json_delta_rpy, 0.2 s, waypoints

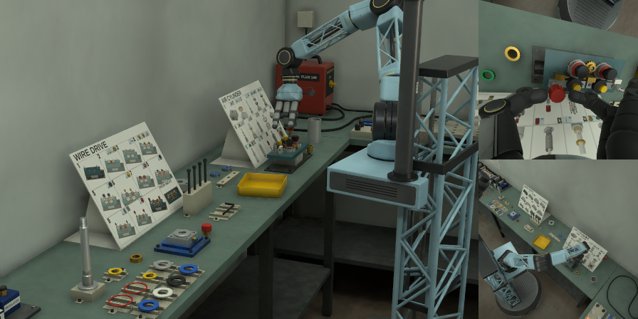R 612 -275 122, -12 16 -98, -30 94 19, 35, tips 0 -30 158, 30 124 157, 0 28 160, -30 125 157. Base. Camera -812 2098 809, 55 -78 -28, -82 -57 -1

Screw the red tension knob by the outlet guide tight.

{"arm": {"position": {"x": 0.5, "y": 0.2, "z": 0.0}, "rotation": {"roll": 3.5, "pitch": -2.4, "yaw": -0.1}, "grip": 0.20, "thumb": {"thumb_x": 0.0, "thumb_y": 3.0, "thumb_z": 0.0}, "index": {"index_x": 0.0, "index_y": 0.2, "index_z": -0.1}, "middle": {"middle_x": 0.0, "middle_y": -4.0, "middle_z": 0.0}, "ring": {"ring_x": 0.0, "ring_y": 0.1, "ring_z": -0.1}}, "base": {"forward": 0.0, "left": -0.1, "turn_left": 0.0}}
